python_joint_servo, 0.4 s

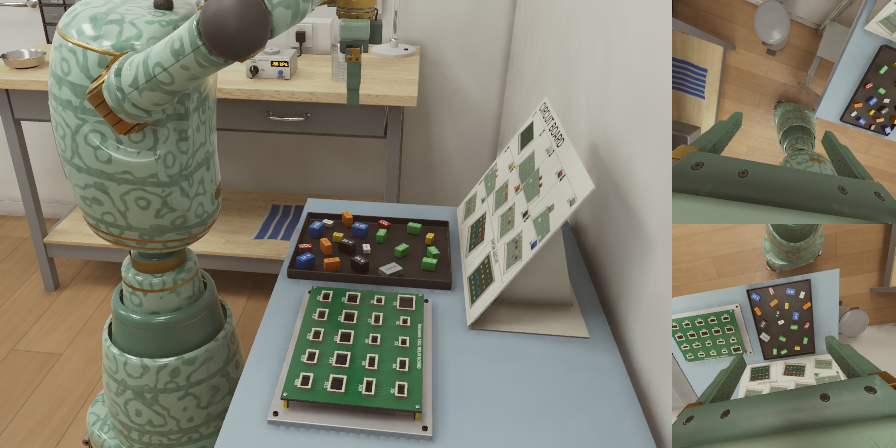R joints 135 37 -99 99 -102 122 -159, 448 -168 326, 0 0 -100, 1 100 0, 110. L joints 135 46 -98 107 162 -124 105, 427 210 318, 0 0 -100, 0 -100 0, 110. Torso joints 297. Base. Camera 460 -1265 654, -3 88 -48, 100 4 0
right.servo_j([2.350, 0.644, -1.725, 1.732, -1.776, 2.126, -2.773])
right.gripper.move(0.110)
left.servo_j([2.353, 0.801, -1.713, 1.861, 2.835, -2.170, 1.833])
left.gripper.move(0.110)
torso.move(0.297)
base.move(0.000, 0.000, 0.000)

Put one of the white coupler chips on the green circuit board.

right.servo_j([2.259, 0.623, -1.723, 1.745, -1.803, 2.045, -2.641])
